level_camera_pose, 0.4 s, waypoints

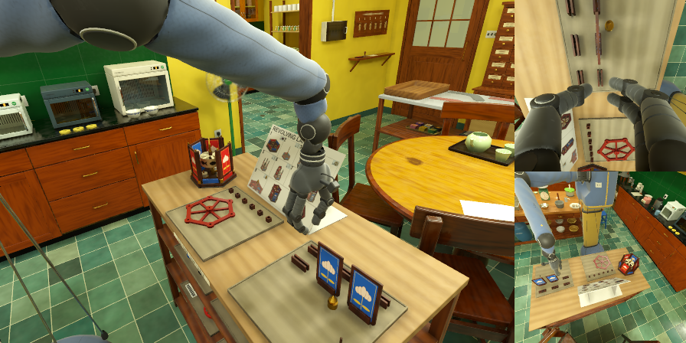R 115 491 658, -2 100 0, -86 -1 -50, 26, tips 0 -25 176, 15 24 178, -15 24 178. Base. Camera 679, -2 45 89, 100 5 0
R529623414498600500414499450026t500500500i500500500m500500500 B500500500

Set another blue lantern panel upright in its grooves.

R539624398500600499419499441028t500499500
